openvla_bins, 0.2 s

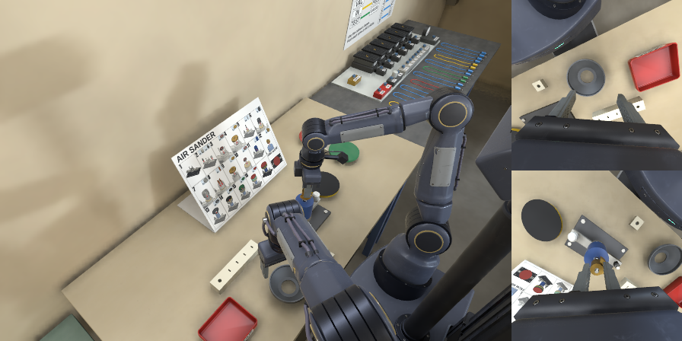R 158 60 1042, 1 69 72, 1 72 -69, 24. L 65 256 891, 1 70 72, -93 28 -26, 77. Base. Camera 969, -1 -70 -72

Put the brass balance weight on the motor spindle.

127 128 129 128 129 129 28 128 128 128 128 128 128 179 128 128 128
